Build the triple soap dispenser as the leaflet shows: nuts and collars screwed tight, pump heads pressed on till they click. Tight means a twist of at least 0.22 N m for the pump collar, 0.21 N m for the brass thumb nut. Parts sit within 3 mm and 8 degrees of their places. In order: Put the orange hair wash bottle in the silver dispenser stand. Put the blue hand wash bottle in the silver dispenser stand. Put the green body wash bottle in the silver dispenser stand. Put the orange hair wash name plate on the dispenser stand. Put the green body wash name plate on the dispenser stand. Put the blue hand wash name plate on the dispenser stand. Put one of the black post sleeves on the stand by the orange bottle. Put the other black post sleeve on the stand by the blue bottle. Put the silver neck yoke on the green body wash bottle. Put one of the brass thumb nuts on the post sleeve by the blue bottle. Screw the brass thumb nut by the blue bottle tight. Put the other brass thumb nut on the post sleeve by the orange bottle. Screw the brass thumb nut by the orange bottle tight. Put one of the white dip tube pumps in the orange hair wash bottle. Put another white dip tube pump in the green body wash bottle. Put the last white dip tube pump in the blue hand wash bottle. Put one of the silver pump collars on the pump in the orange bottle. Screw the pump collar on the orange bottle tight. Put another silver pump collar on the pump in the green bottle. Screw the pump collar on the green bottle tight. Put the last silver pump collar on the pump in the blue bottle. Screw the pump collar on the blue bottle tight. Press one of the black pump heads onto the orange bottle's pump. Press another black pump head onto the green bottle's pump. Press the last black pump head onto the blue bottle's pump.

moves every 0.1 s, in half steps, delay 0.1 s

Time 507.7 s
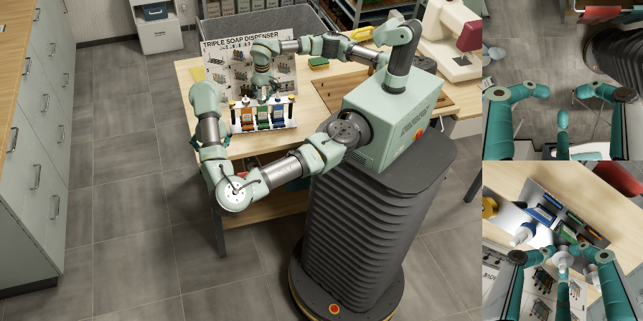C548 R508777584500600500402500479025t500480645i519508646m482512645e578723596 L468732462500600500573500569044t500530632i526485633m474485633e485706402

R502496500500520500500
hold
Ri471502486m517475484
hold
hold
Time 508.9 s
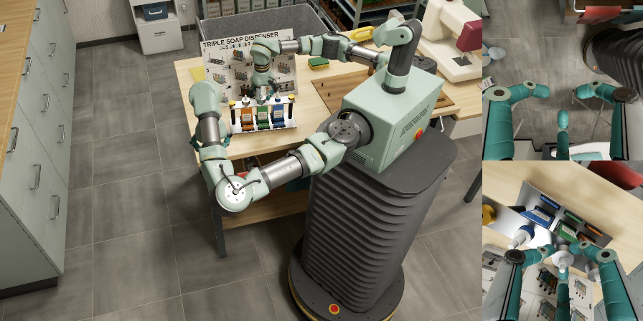C548 R508777584500600500401500488032t500477646i522508646m479514646e578724596 L468732462500600500573500569044t500530632i526485633m474485633e485706402

Rt500492501i507507500
Rm497501501
Ri501501500
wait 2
R504476499
R504454499
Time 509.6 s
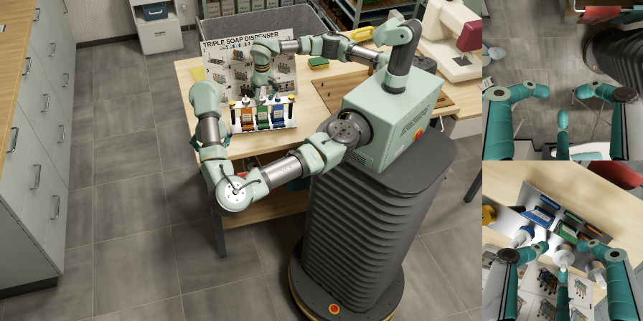C548 R508777584500600500401500488051t500467647i530516646m471517647e578724596 L468732462500600500573500569044t500530632i526485633m474485633e485706402

R502432502
R504424503
R502428502
R504436501
R502456500
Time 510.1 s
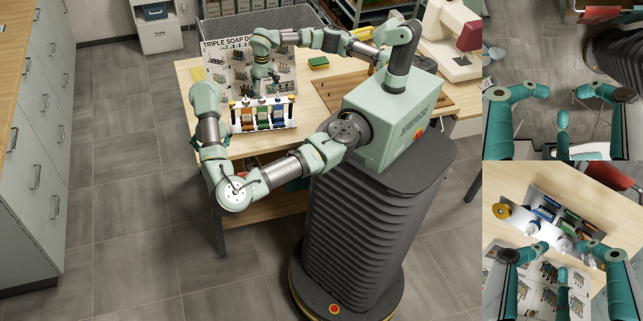C548 R508766585500600500401500488051t500467647i530516646m471517647e578716596 L468732462500600500573500569044t500530632i526485633m474485633e485706402

R504474499
hold
hold
hold
hold
B502504500
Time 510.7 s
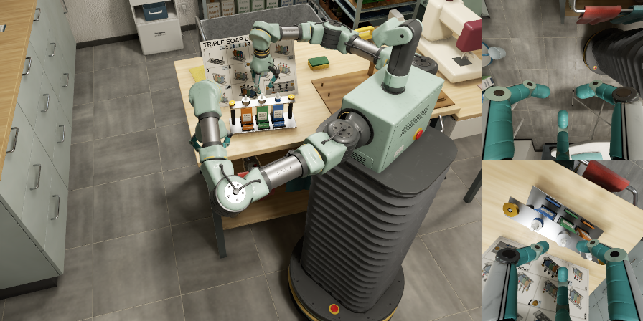C548 R508761585500600500401500488051t500467647i530516646m471517647e577712596 L468732462500600500573500569044t500530632i526485633m474485633e485706402

B507514500
B515527500
R491500495500500500500 B521538500
B523544500
B522542500
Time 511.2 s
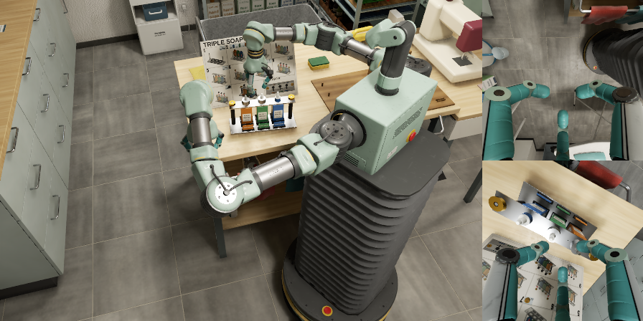C548 R499760582499600500401499488051t500467647i530516646m471517647e566712593 L459731460499600500573501569044t500530632i526485633m474485633e474706399

B518533501
B511520501
hold
hold
hold
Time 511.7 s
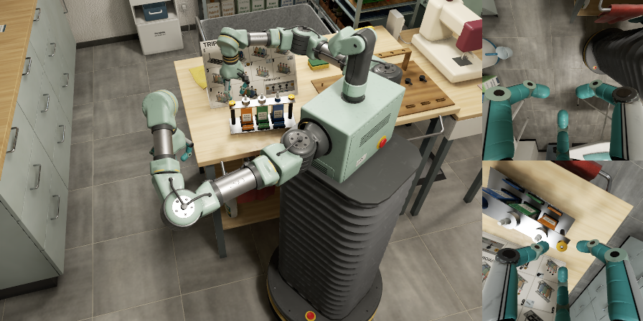C548 R480761577500600500401500488051t500467647i530516646m471517647e552713590 L440733454501600500572499569044t500530632i526485633m474485633e458706394

hold
hold
hold
hold
hold
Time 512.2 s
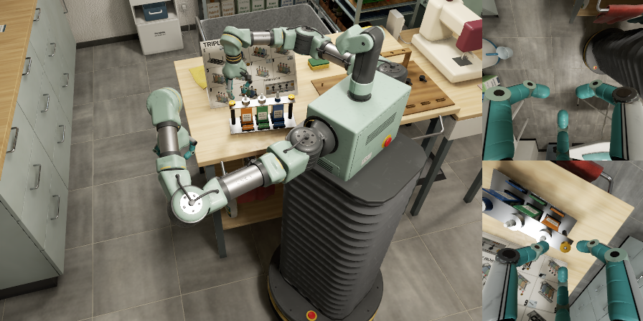C548 R481761577500600500401500488051t500467647i530516646m471517647e550713588 L441732454500600500572500569044t500530632i526485633m474485633e458706394

hold
hold
hold
hold
hold
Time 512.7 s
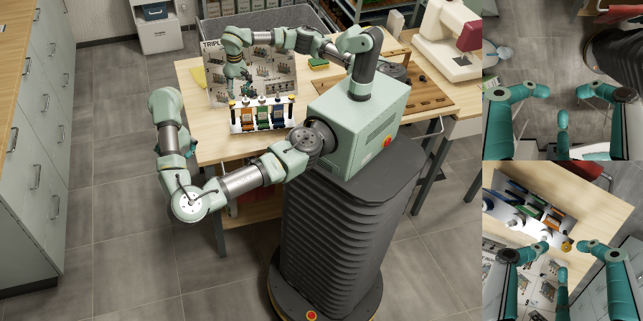C548 R482760577500600500401500488051t500467647i530516646m471517647e551713589 L442732455500600500573500569044t500530632i526485633m474485633e458706394

R500496502500480500500t500503500i497499500m503498500
R501496504500460500500t500504500i496498500m504497500
R497496508500432500500t500504500
R493496509500414500500i498499500m503498499
R491496509500400500500t500509497i490495497m511494496
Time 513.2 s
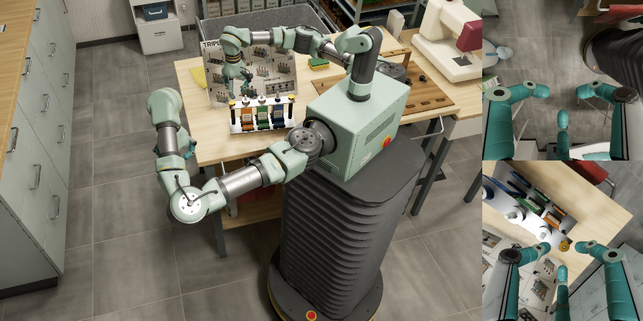C548 R481760577500600500404500471044t500471647i527515646m474515647e551711589 L441732454500600500572500569044t500530632i526485633m474485633e458706394

R489496509500396500500t500501500i499500500m501500500
R489498509500392500500i500500501
R489498511500392502500t500496502m495503502
R491500509500396502500
R493506509500404502500t500499500
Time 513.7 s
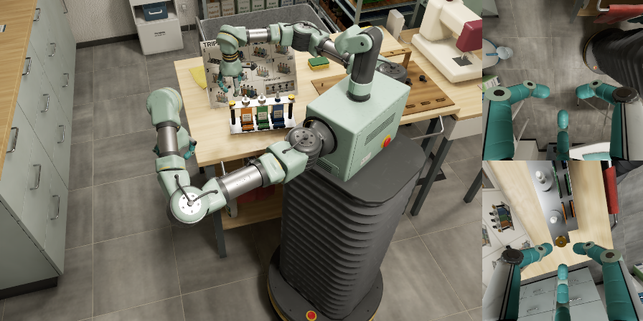C548 R478760579500600500445500417039t500473647i524514646m477514646e549707587 L441732454500600500572500569044t500530632i526485633m474485633e458706394

R497522504500428500500
R500536502500452500500
R502534500
hold
hold
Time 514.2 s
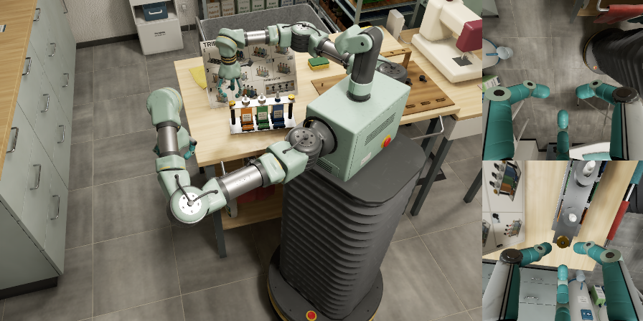C548 R477765581500600500489500401041t500472647i524514647m476514647e548707586 L441732454500600500572500569044t500530632i526485633m474485633e458706394

hold
hold
hold
R506516499500504500500
R506534499500508500500
R506548499500512500500
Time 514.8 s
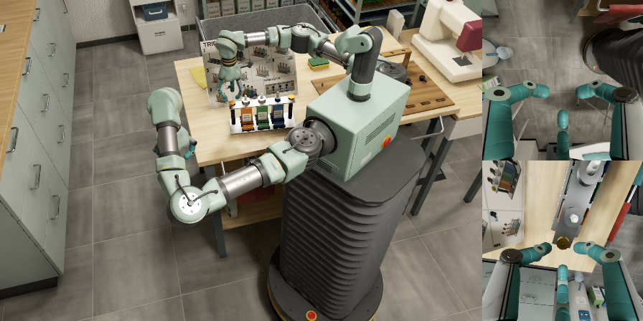C548 R477767581500600500490500401041t500472647i524514647m476514647e548708586 L441732454500600500572500569044t500530632i526485633m474485633e458706394

R504548499500512502500
R504546501500512502500
R504538501500512500500
R504526501
hold
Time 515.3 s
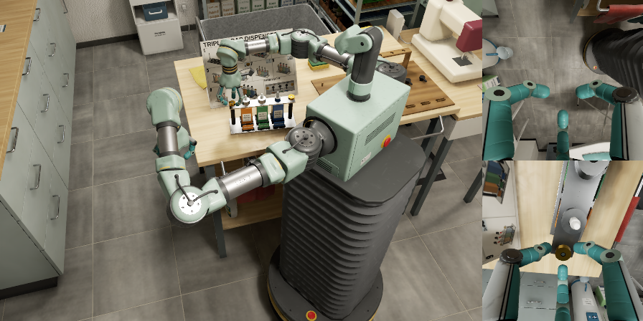C548 R477776581500600500482500402041t500472647i524514647m476514647e548715586 L441732454500600500572500569044t500530632i526485633m474485633e458706394

R502504500
hold
hold
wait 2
R504498498t500504500i496498500m504497500
R503496496500502502500t500512500i489494500m510494500
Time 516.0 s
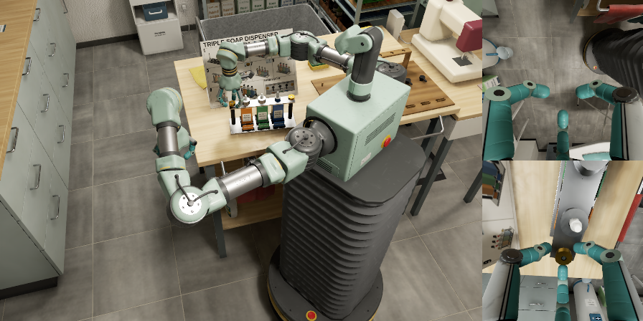C548 R477778581500600500480500402041t500472647i525514647m476514647e548716586 L441732454500600500572500569044t500530632i526485633m474485633e458706394

Rt500512500m511494500
Rt500503499i496498498m504498498
R504498498500502500500t500509496i488493494m512493494
R504498498500506500500t500516492i479488488m521488488
R502496498500524500500t500521490i474485484m526485484
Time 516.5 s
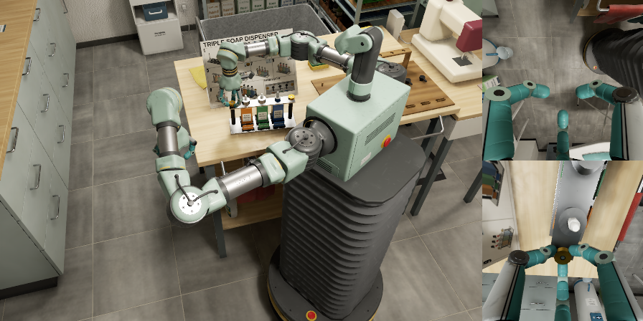C548 R477778580500600500479500402023t500481646i517510646m483510646e548716586 L441732454500600500572500569044t500530632i526485633m474485633e458706394

R502496498500540500500
R504496498500538500500
Ri474488484m523485485
hold
Rt500518491i476492487m519485487
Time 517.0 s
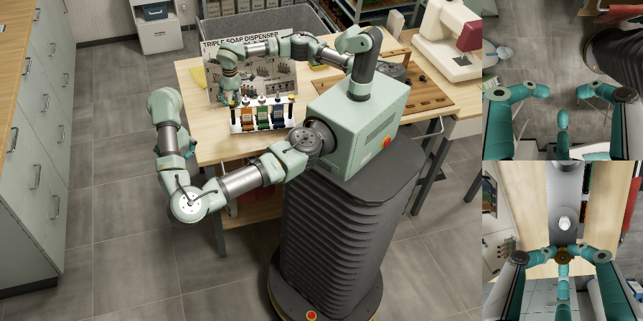C548 R477778580500600500461500408020t500482646i517506646m486511646e548717586 L441732454500600500572500569044t500530632i526485633m474485633e458706394

Rt500520490i474492485m521483485
Ri473491484m522482484
R502496498500502502500
R502496498500512502500t500520489i473492484e495510495
R502496498500522502500
R502496498500520500500i472492484m521481484
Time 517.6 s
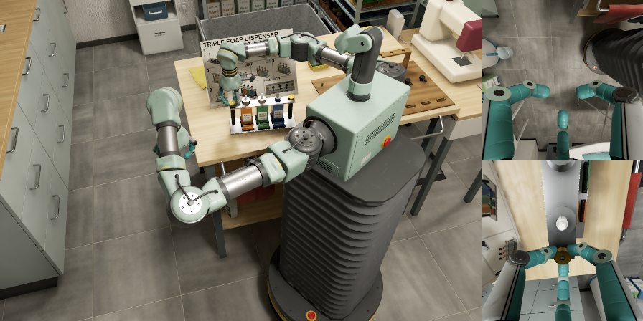C548 R477778580500600500457500410020t500482646i517506646m486510646e548717586 L441732454500600500572500569044t500530632i526485633m474485633e458706394

R502496498500514500500
Ri472494484m521480484
hold
Ri471495484m520479484
hold
R502496500500502500500i471496484m520478484
R502496498500508500500
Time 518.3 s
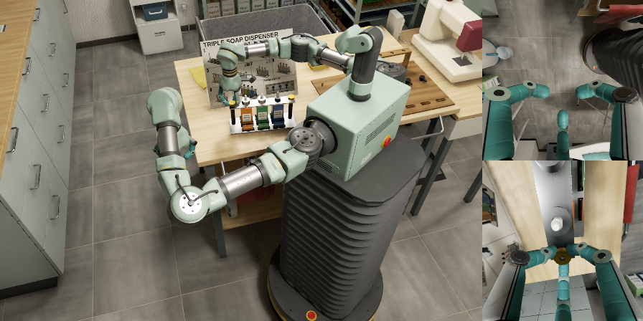C548 R477778580500600500451500413020t500482646i517505646m486511646e548718585 L441732454500600500572500569044t500530632i526485633m474485633e458706394

R502496498500516500500
Ri470497485m519477484
hold
Ri470499485m519476484
hold
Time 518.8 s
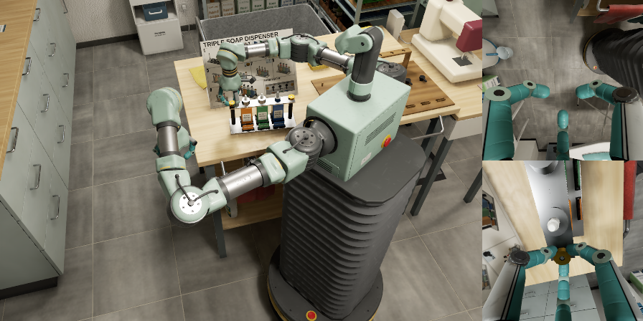C548 R477778580500600500446500416020t500482646i517505646m486511646e548718585 L441732454500600500572500569044t500530632i526485633m474485633e458706394

hold
Rt500511495i484498493m512489493
Rt500499500i500499500m501500500
Rt500498500i501501500m499500500
Rt500498500i502502500m497501500
Rt500498500i502504500m496501500
Rt500493500i506507500m492503500
Rt500492500i506509500m492502500
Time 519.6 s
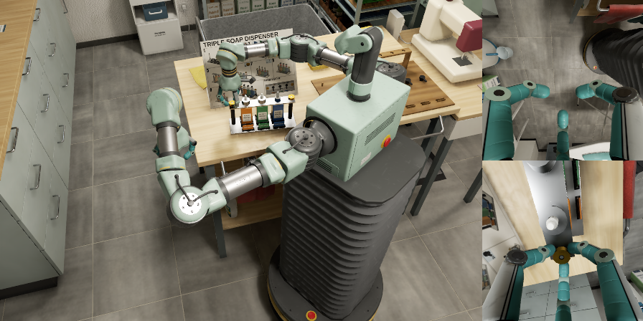C548 R477778580500600500445500416028t500478647i520507646m483513646e547718585 L441732454500600500572500569044t500530632i526485633m474485633e458706394

Rt500494500i504506500
Rt500498500
Ri500501500
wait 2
R504474499
R504450501
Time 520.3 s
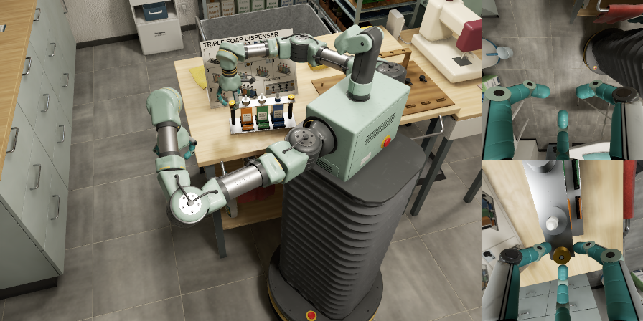C548 R477778580500600500445500417041t500471647i525514646m476514646e547718585 L441732454500600500572500569044t500530632i526485633m474485633e458706394

R506426501
R515420504500502502500
R546428516504502501500
R584444530508504503500
R616462542512504502500
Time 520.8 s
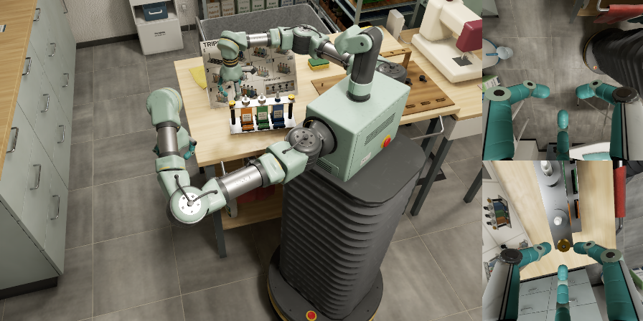C548 R480765581499600502444501417041t500471647i525514646m476514646e549711587 L441732454500600500572500569044t500530632i526485633m474485633e458706394

R633476546513504504500
R641482548513504504500
R644488550512504502500
R644494552514504502500e630502558
R644500552514504502500e633506549
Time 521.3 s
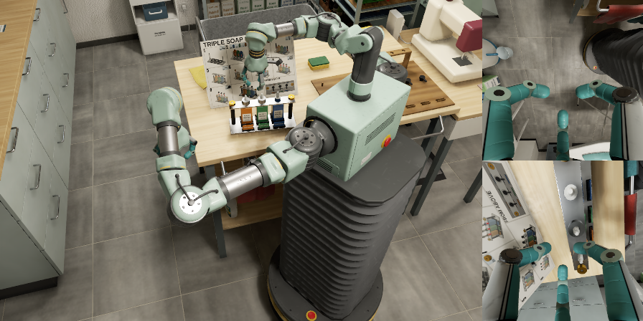C548 R505761591496599511442507419041t500471647i525514646m476514646e572708603 L441732454500600500572500569044t500530632i526485633m474485633e458706394

R644506552514504502500e634512541
R646510550512504502500e639510533
R646510550512506502500
R644510550515506504500
R642510552515506504500
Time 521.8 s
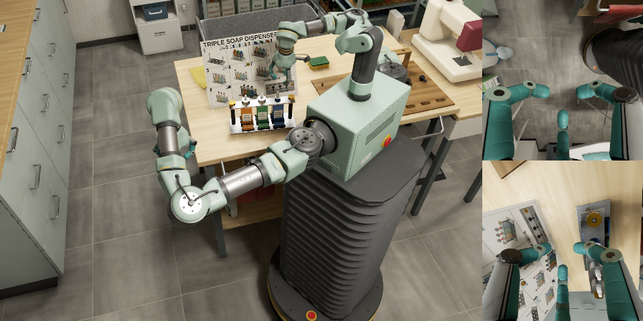C548 R533763602495598520439513422041t500471647i525514646m476514646e600709611 L441732454500600500572500569044t500530632i526485633m474485633e458706394

R642510554515504504500
R642512554515504504500
R640514553513504504500
R641514548513504504500
R641512544515504504500
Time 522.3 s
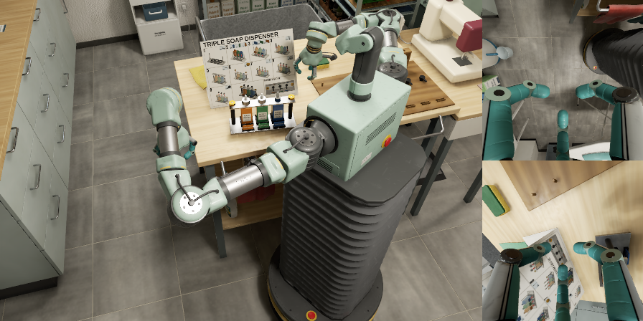C548 R560765613492595530436518425041t500471647i525514646m476514646e630711610 L441732454500600500572500569044t500530632i526485633m474485633e458706394

R643510546515504504500
R641508548515504504500
R641508548515506504500
R641506544515506504500
R641508544515504504500
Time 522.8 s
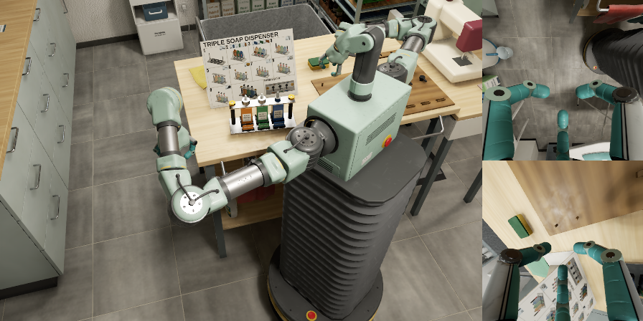C548 R587768623490591539434523429041t500471647i525514646m476514646e661712598 L442732454500600500572500569044t500530632i526485633m474485633e458706394

R639512547515504504500
R637514549515504506500e602490398
R637514549515504506500e588494398
R637510547515504506500e580496397
R641506546515504506500e570498398
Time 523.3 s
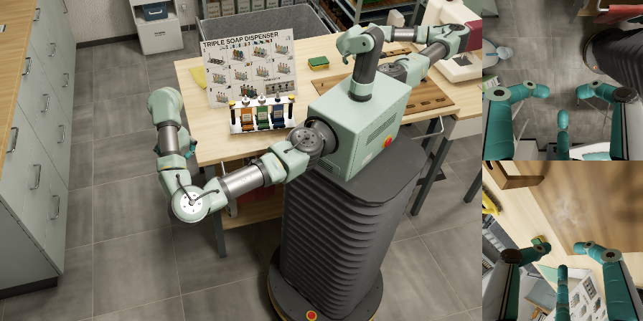C548 R614770633488587548431527433041t500471647i525514646m476514646e683710578 L442732454500600500572500569044t500530632i526485633m474485633e458706395

R643506546515504506500e558498404
R643508548513504506500e547502413
R641512546513504506500
R641512546515504506500
R639512549515504506500
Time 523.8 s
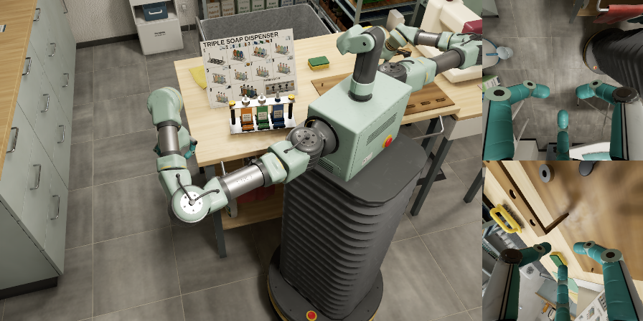C548 R641772642485582556428530437041t500471647i525514646m476514646e695710560 L442732454500600500572500569044t500530632i526485633m474485633e458706395

R638510551515504506500
R631516550515504506500
R621526547515504504500e506522483
R593550532510504503500e500532498
R561572520
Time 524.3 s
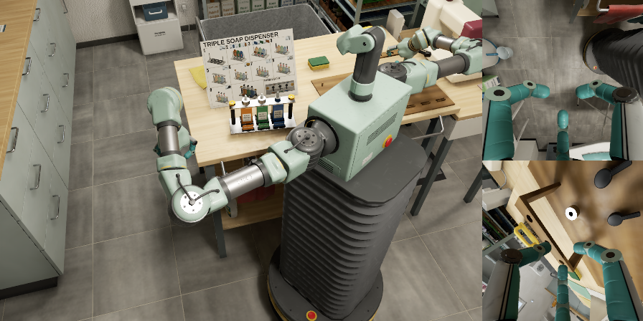C548 R666776653484576563425532442041t500471647i525514646m476514646e698712551 L442732455500600500572500569044t500530632i526485633m474485633e458706395

R532582510504502501500
R513576504
R506552499
R502528498
hold
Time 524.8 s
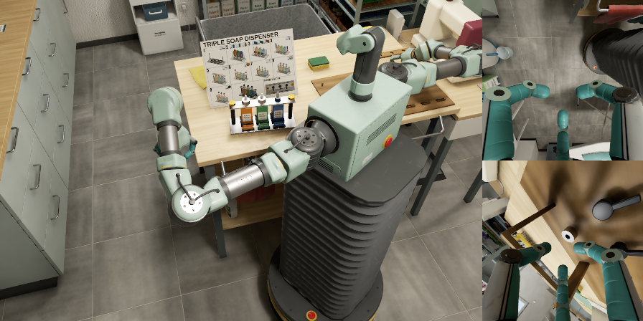C548 R672790655484574565425533443041t500471647i525514646m476514646e697718554 L442732455500600500572500569044t500530632i526485633m474485633e458706395

hold
hold
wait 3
R498498498
hold
hold
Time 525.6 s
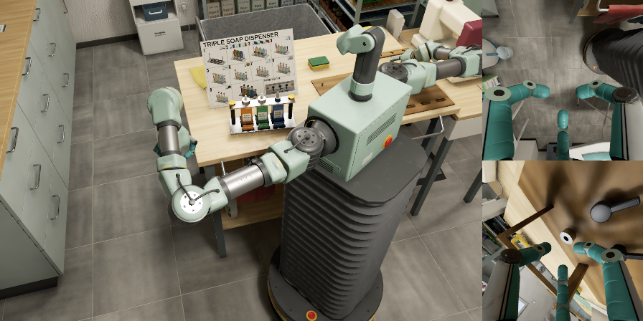C548 R671791655484574565425533443041t500471647i525514646m476514646e697719554 L442732455500600500572500569044t500530632i526485633m474485633e458706395

hold
R499508510t500504500i497498500m503498500
R497518521t500505500i496498500m504497500
R496524531t500505500i496498500
R496524533t500505500i496498500m504497500
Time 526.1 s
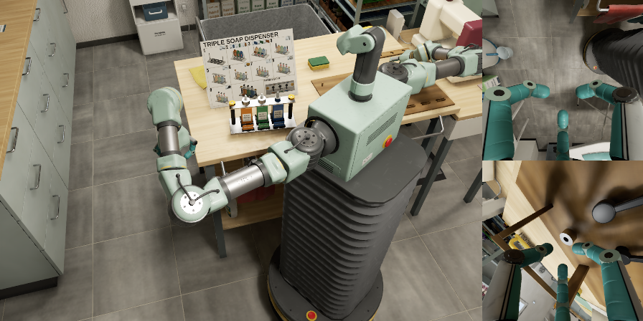C548 R671793657484574565425533443035t500475647i522512646m478513647e696719556 L442732454500600500572500569044t500530632i526485633m474485633e458706395

R496522531t500505500i496498500m504498500
R495520527t500505500i496498500m504498500
R495520523t500505500i496498500m504498500
R495518521t500505500i496498500m504498500
R498518512t500505500i496498500m504498500
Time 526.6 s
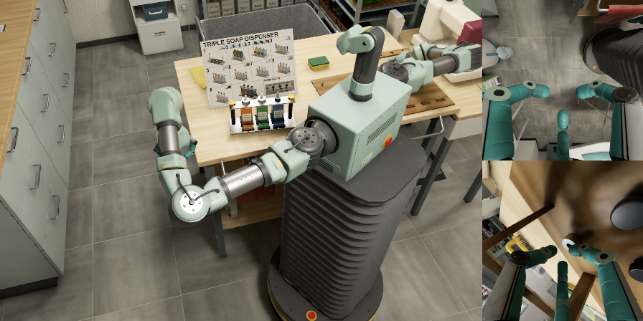C548 R670798663484574565425533443022t500482647i517510646m483510647e693720563 L442732455500600500572500569044t500530632i526485633m474485633e458706395

R499516506t500505500i496498500m504497500
R502514502t500505500i498499501m504497500
R502514502t500505500i499499502m504497500
Rt500505500i500500502m505498500
Rt500505500i500500503m505498500
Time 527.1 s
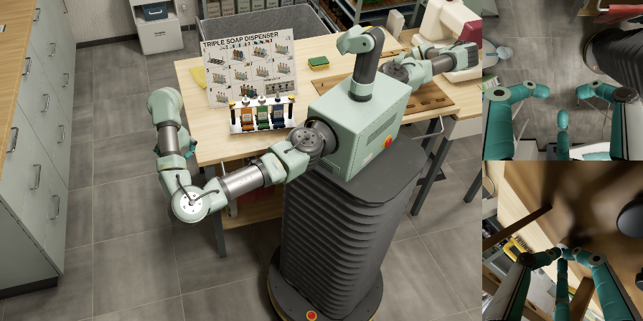C548 R669801664484574565425533443004t500490647i506504644m489506647e691721566 L442732454500600500572500569044t500530632i526485633m474485633e458706395

R502504500t500505500i501500503m505498500
Ri501500503m505497500
Rt500505499i500499502m506497499
Rt500509496i497498498m509495495
Rt500517491i488492491m519490487
Rt500523486i481488484m526486480
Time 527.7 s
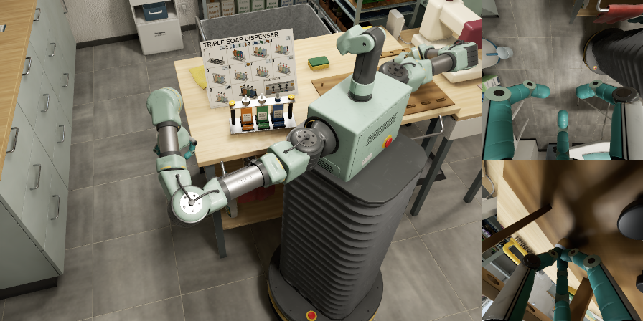C548 R669801664484574565425533443000t500492648i503502645m492504648e691721567 L441732454500600500572500569044t500530632i526485633m474485633e458706395

R503502492t500524485i478487483m528485478
R506502481
R507502473
R510502468
R512502466
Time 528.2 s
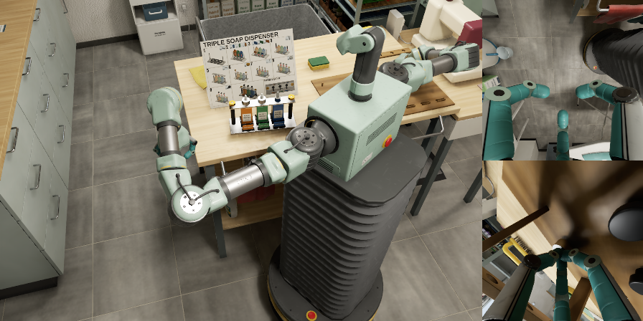C548 R670801662484574565425534443000t500493648i503502645m493503647e691721565 L442732455500600500572500569044t500530632i526485633m474485633e458706395

R512500466t500523485
R512500466
R510496468e514508470
R508496469
R508496467
